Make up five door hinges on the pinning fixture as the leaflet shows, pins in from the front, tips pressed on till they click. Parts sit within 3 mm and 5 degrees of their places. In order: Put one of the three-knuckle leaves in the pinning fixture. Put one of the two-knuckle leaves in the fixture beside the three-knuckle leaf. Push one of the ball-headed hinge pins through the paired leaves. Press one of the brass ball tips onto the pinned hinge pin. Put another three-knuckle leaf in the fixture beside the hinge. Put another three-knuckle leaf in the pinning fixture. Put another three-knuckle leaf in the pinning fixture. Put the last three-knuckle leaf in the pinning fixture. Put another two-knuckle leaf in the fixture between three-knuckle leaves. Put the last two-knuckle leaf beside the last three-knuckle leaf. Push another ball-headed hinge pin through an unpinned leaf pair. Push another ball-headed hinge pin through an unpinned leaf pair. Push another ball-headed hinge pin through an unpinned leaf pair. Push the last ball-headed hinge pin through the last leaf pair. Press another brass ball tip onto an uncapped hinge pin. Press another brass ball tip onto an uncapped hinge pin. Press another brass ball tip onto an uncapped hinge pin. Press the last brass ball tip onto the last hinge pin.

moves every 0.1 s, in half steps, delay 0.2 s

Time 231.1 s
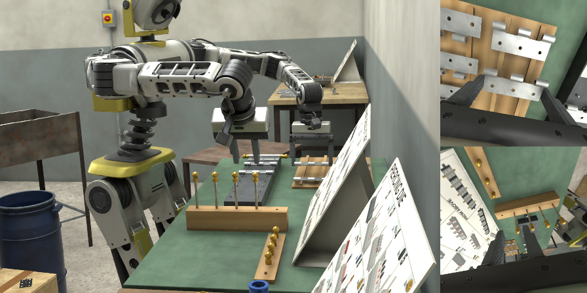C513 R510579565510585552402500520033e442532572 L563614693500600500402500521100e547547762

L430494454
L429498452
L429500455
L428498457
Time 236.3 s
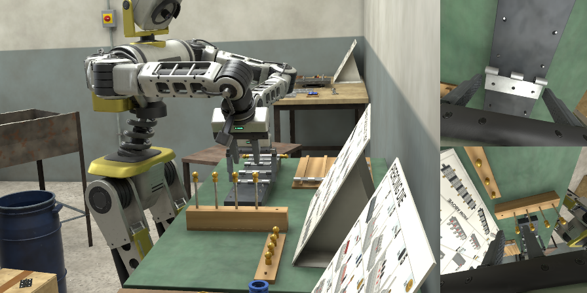C513 R510579565510585552402500520033e442532572 L518616663500600500402500520110e547554729

L561476521
L575492524
L582498525499500501500
L584498526
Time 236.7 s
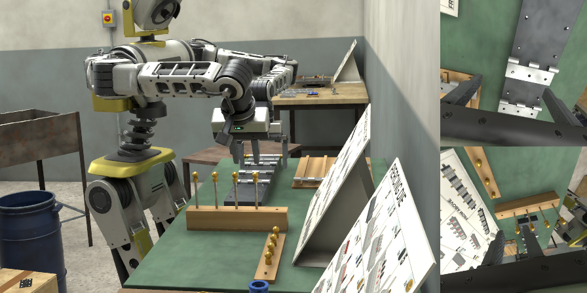C513 R510579565510585552402500520033e442532572 L530610667500600500402500520110e549549736

L582498528
L582498528
L582498528500502500500
L577502528
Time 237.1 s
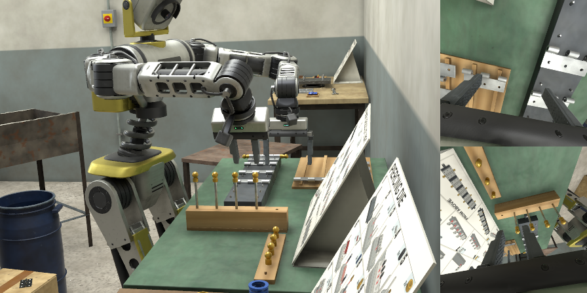C513 R510579565510585552402500520033e442532572 L548610673499600499402500520110e549547745

L554524519
L528544508
L510548501
L503540500
